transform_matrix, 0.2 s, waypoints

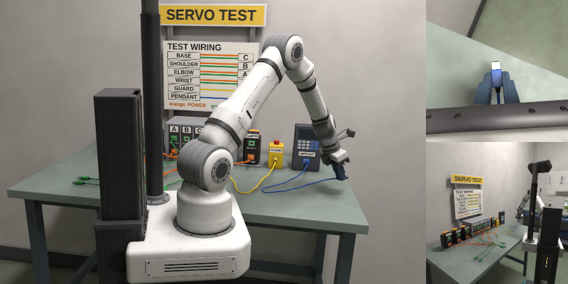R 606 361 74, 43 9 -90, 19 -98 0, 16. Base. Camera -16 -860 557, 11 96 -27, 99 -10 2
matrix: 0.882 0.195 0.428 0.606 0.174 -0.981 0.087 0.361 0.437 -0.003 -0.899 0.074; gripper: 0.016
base: 0.000 0.000 0.000

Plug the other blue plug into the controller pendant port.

matrix: 0.883 0.194 0.428 0.606 0.174 -0.981 0.087 0.361 0.436 -0.002 -0.900 0.090; gripper: 0.000
